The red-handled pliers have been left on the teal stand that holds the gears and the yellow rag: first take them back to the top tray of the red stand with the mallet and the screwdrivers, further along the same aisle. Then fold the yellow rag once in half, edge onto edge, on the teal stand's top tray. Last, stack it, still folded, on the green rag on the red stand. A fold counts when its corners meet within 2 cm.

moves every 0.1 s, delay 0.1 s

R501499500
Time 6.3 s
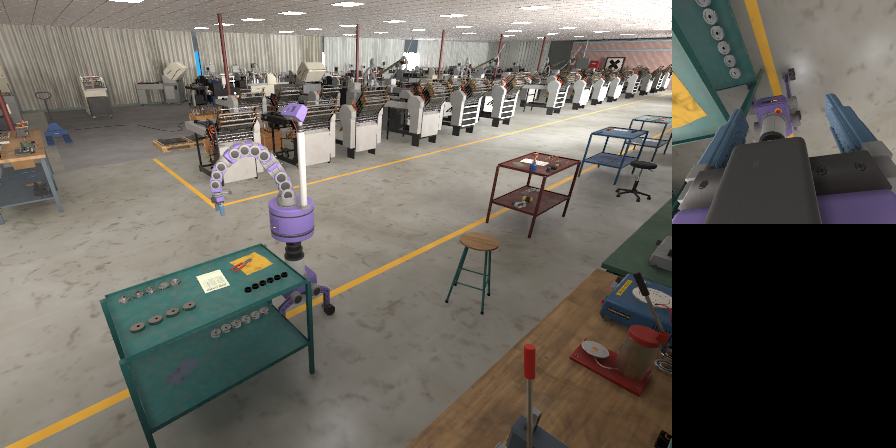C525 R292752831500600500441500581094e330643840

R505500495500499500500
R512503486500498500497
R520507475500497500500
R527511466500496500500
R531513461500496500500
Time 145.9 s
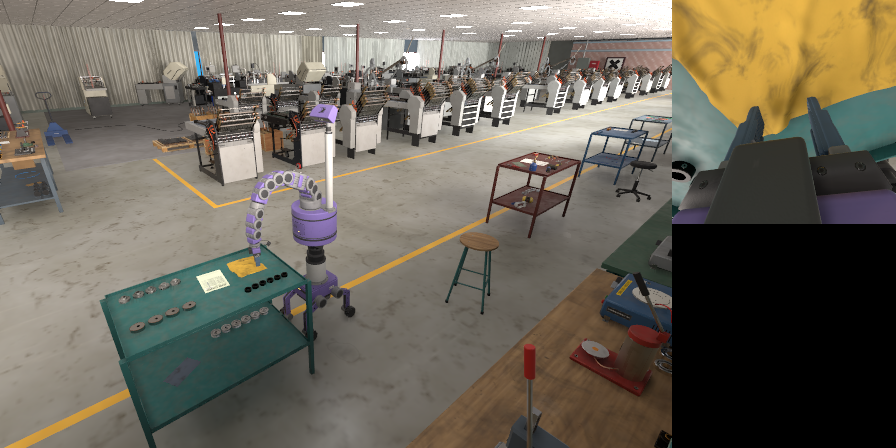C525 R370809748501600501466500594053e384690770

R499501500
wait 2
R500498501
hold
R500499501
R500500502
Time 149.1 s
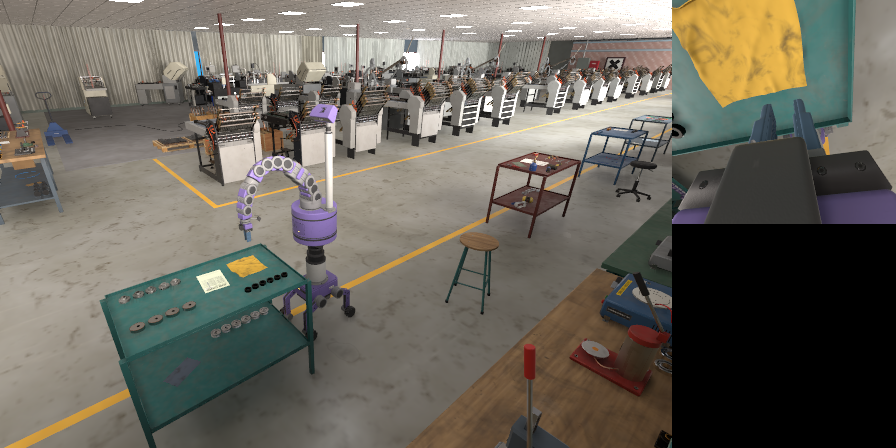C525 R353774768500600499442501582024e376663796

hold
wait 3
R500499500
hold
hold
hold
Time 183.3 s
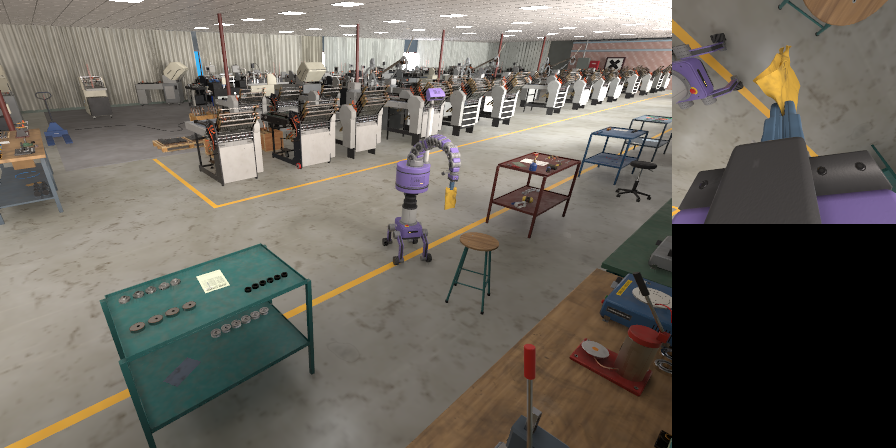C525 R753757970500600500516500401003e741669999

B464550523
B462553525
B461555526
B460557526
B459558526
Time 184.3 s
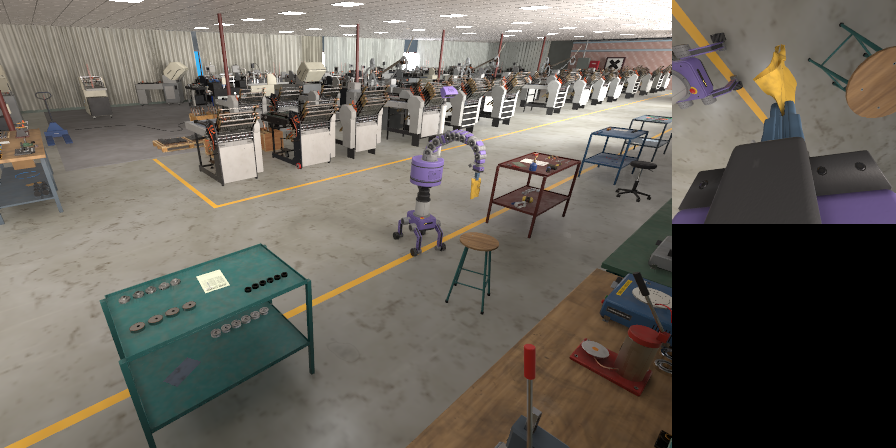C525 R830757999500600500534500406003e808669999

B471541519
B475536516
B480530514
B484523511
B489516507
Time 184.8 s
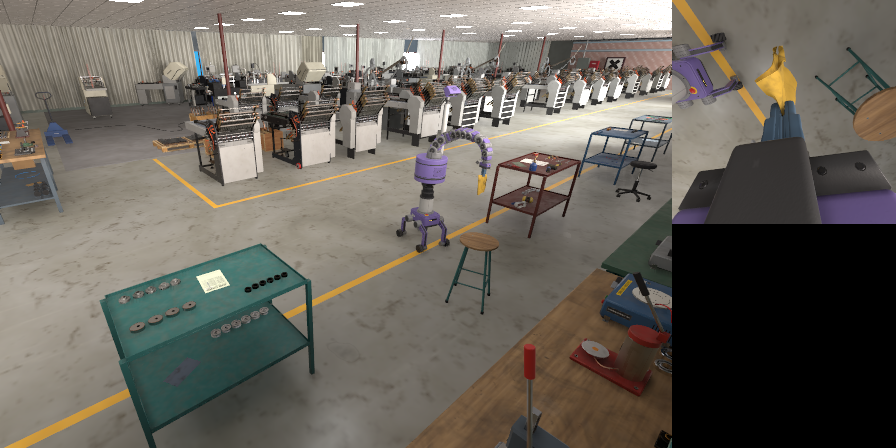C525 R855757999500600500540500408003e828669999

B494509504
B498505502
B498507503
B496515506
B493526510
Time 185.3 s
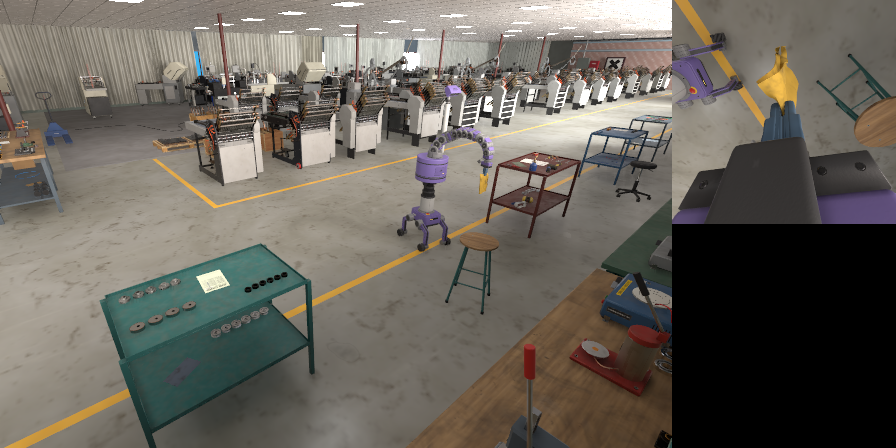C525 R860757999500600500542500409003e833669999

B491535513
B488542516
B486548520
B484553522
B482557524
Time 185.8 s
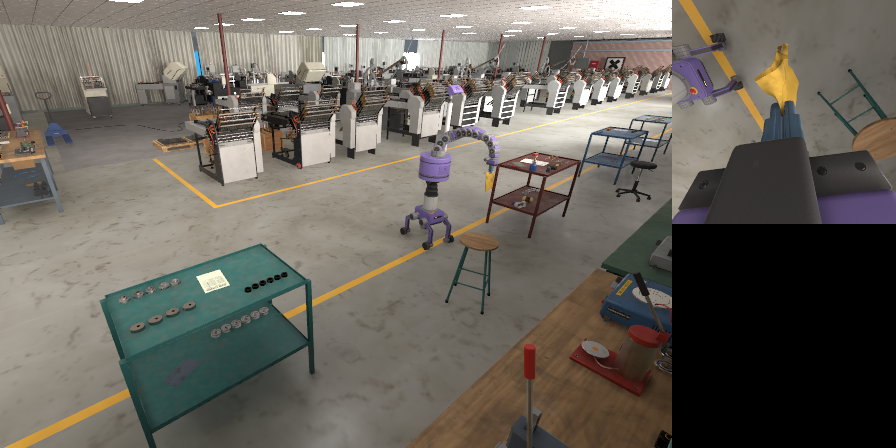C525 R883757999500600500547500412003e855669999

B480561526
B480565527
B479567528
B479568528
B479568528
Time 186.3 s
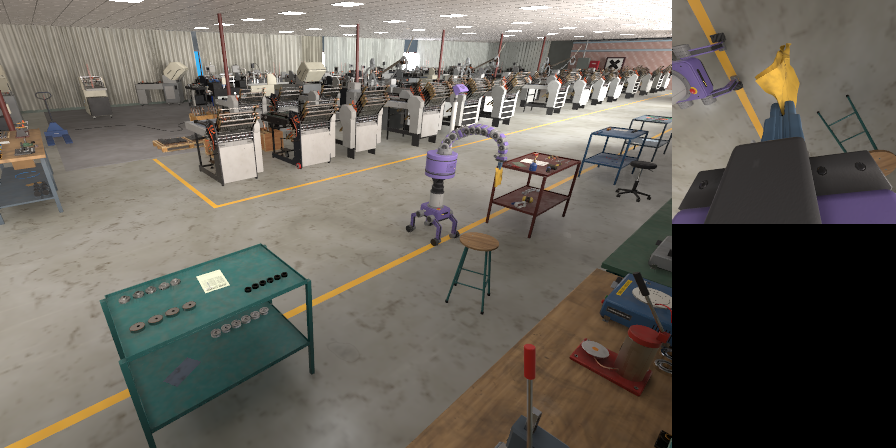C525 R920757999500600500555500417003e888669999

B480566527
B481563526
B482559524
B483554522
B485548520
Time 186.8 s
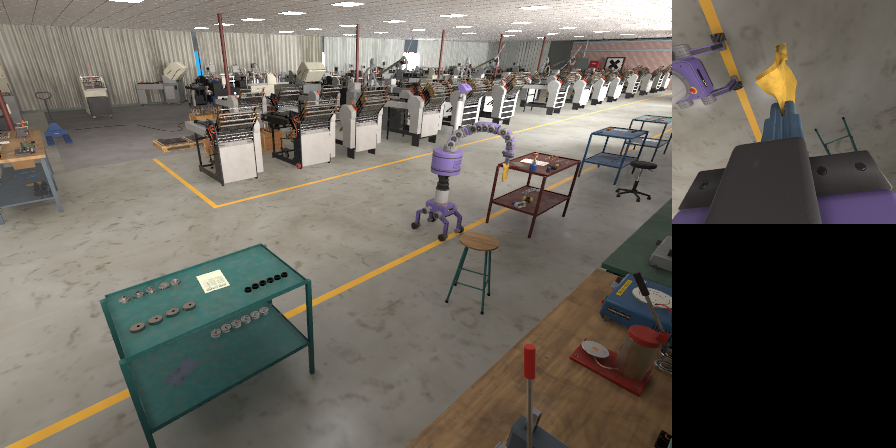C525 R956757999500600500563500422003e918669999

B488541518
B490534514
B492526511
B495518507
B498509504
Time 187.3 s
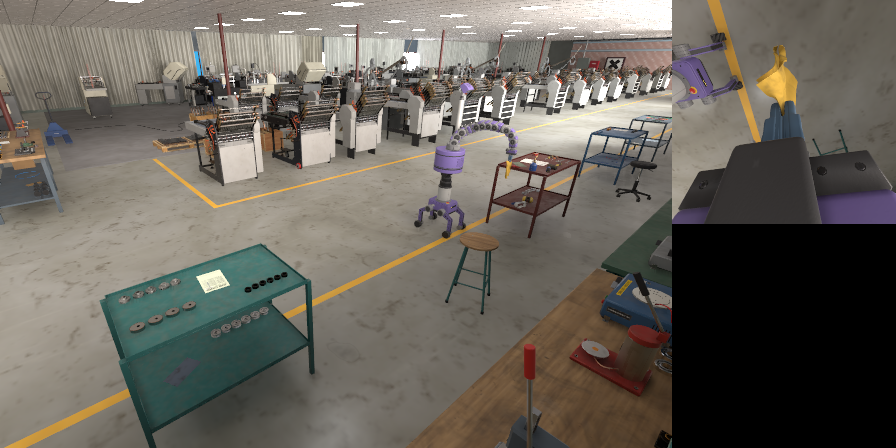C525 R974757999500600500568500426003e934668999

B499505502
B500509503
B501517506
B502527510
B502536513
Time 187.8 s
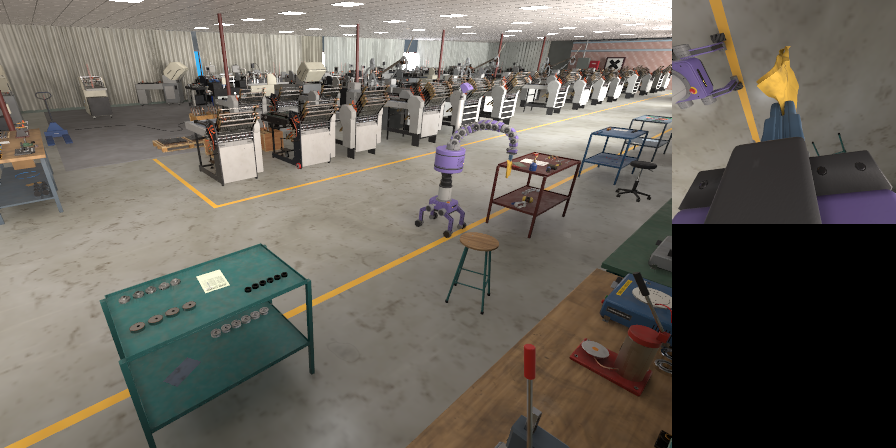C525 R978757999501600501569500427003e939668999

B502544516
B501550519
B501555521
B502559523
B502564525
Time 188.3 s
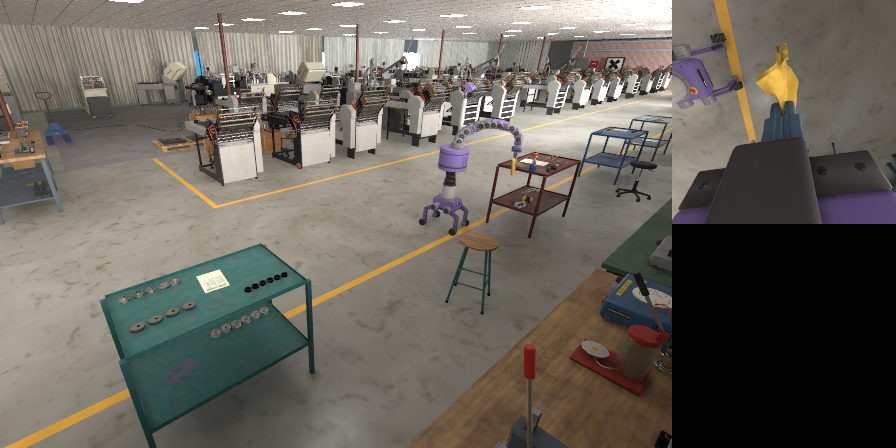C525 R999757999500600500573500432003e963669999

B502567526
B502570527
B502571528
B502571527
B502570527
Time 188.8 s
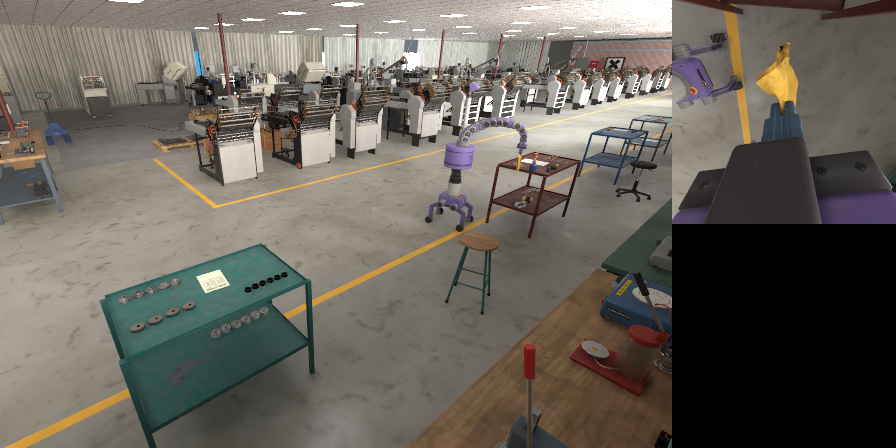C525 R999757999500600500580500440003e993669999

B501567526
B501563524
B502558522
B502552520
B502546518
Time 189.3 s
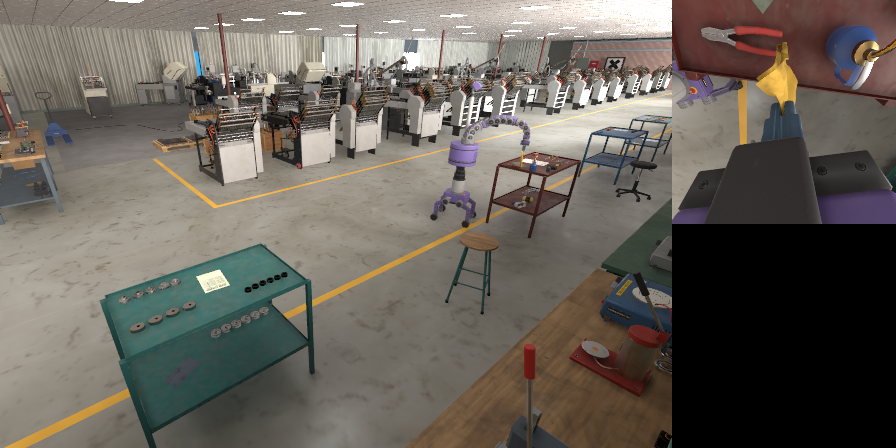C525 R999757999500600500585500447003e999668999

B501539515
B501531512
B501523509
B501514506
hold
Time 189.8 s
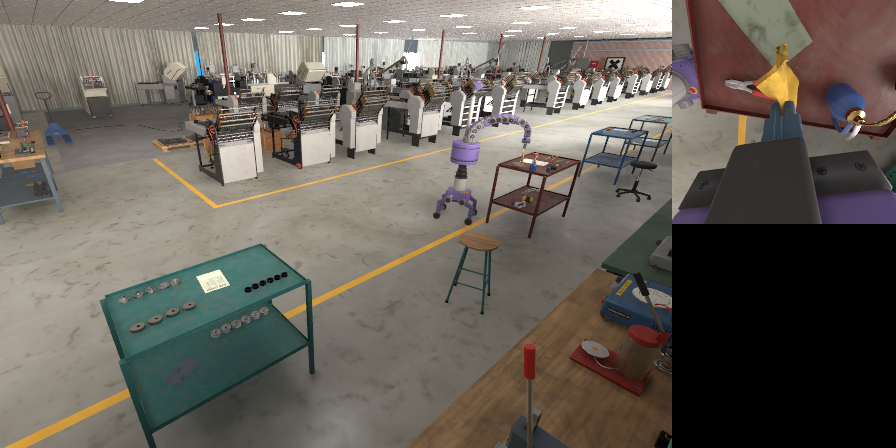C525 R999757999500600500588500452003e999668999

hold
B500500500
hold
hold
hold
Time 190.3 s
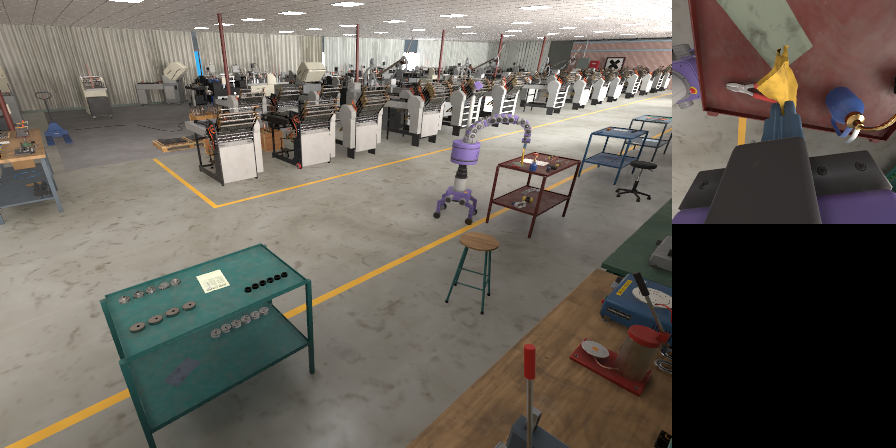C525 R999757999500600500588500452003e999668999

hold
hold
hold
hold
hold
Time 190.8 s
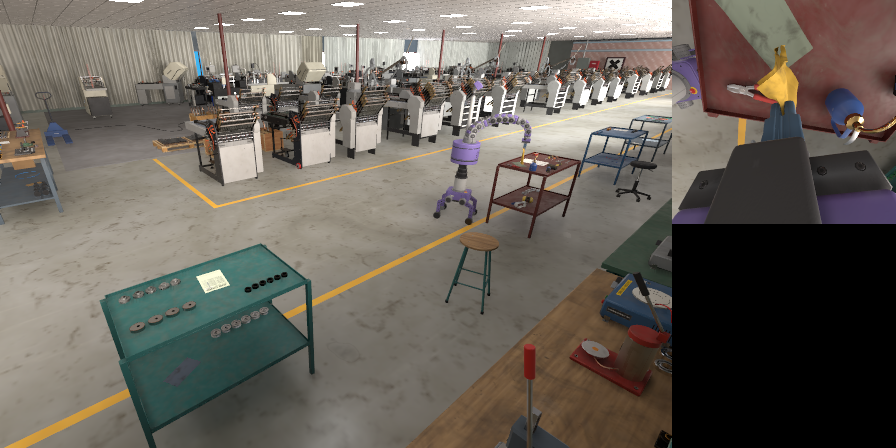C525 R999757999500600500588500452003e999669999

hold
hold
hold
hold
hold
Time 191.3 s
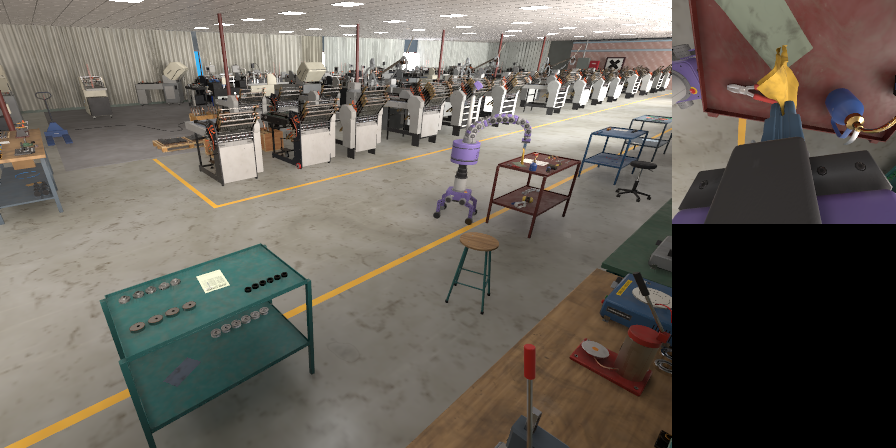C525 R999757999500600500588500452003e999669999

R499499499500504500500
R500500497500509500500
R502500496500513500500
R502500495500516500500
R503500495500518500500
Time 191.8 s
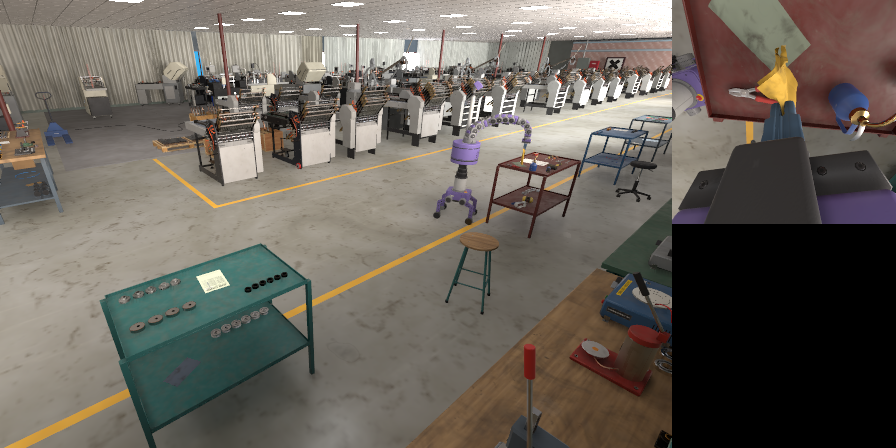C525 R999758999500600500582500442003e999670999

R503501494500519499500
R503501494500520499500
R503500494500520500500
R503501494499519500500
R502503495500519500500e508519504
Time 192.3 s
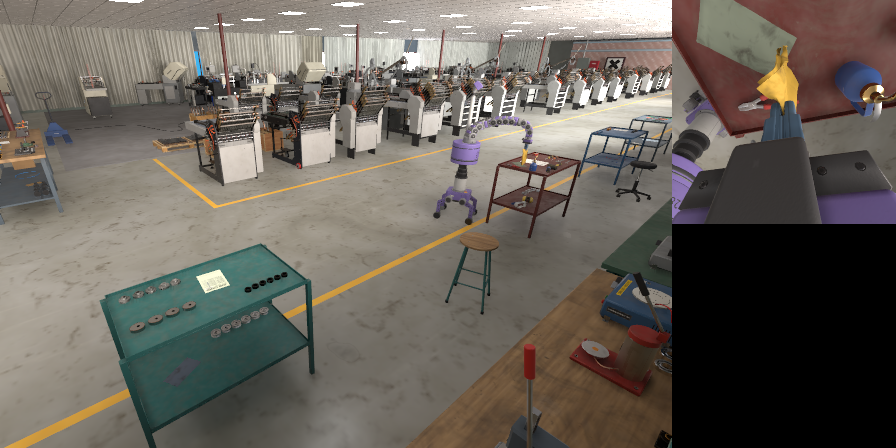C525 R999759999500600501556500417003e999675999

R502500495500519500500e507520505
R502500494499519500500
R501503496500519500500
R501502497500519500500
R502502497500519499500
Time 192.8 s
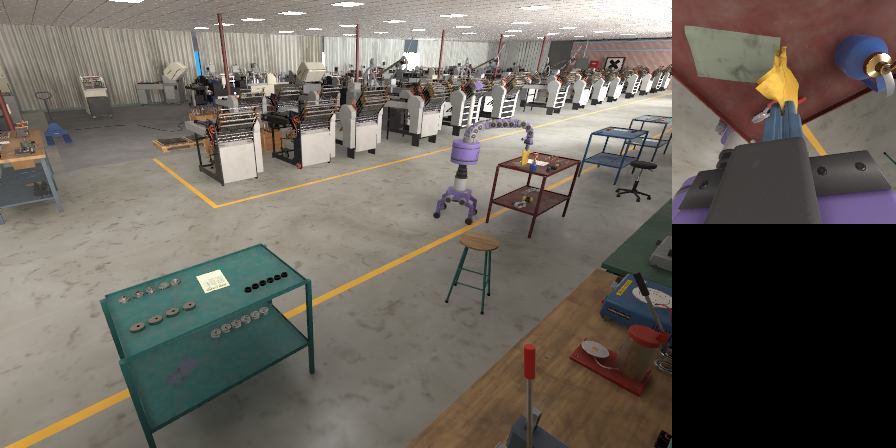C525 R999760999500600500524500403003e999683999

R501503498500518500500
R500510505500512500500
R501517512500506500500
R501519520
R500518525
